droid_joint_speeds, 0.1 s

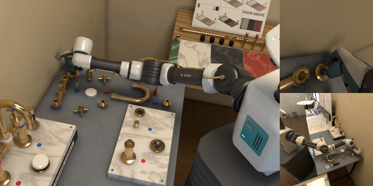R joints 38 56 49 16 -70 54, 406 -793 16, 0 -2 -100, 13 -99 2, 7, tips 15 30 125, 15 60 126, 7 43 74, -10 40 66, -21 39 59. Torso joints 239. Base. Camera 701 304 938, -39 -62 -69, -88 46 8

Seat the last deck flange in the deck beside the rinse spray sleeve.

[0.00, 0.00, 0.00, 0.00, 0.00, 0.00, 1.00, 0.010, 0.042, -0.009, 0.009, -0.037, -0.011, 0.000, 0.000, -0.020, 0.000, 0.000, -0.020, -0.002, 0.000, -0.028, 0.000, 0.000, 0.000, 0.00]
